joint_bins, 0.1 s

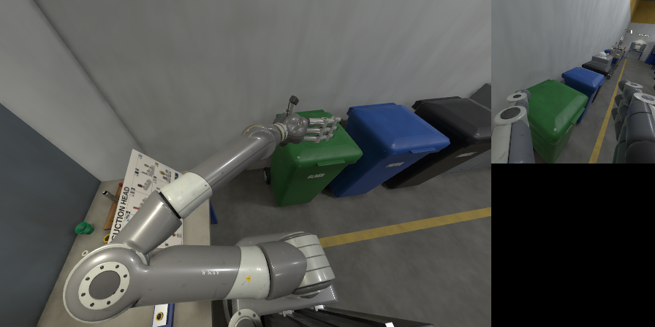R joints -94 71 -115 142 33 13 105, 491 -151 446, 55 -82 -19, -82 -57 9, 152, tips 0 -92 176, 30 90 178, 0 90 178, -30 90 178. Torso joints 775. Base. Head -7 52. Camera 15 148 818, 62 -8 -78, -12 -99 0

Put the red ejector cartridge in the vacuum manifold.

128 128 128 128 128 128 128 255 128 128 128 128 128 128 128 128 128 128 128 128 128 151 128 128 128 128
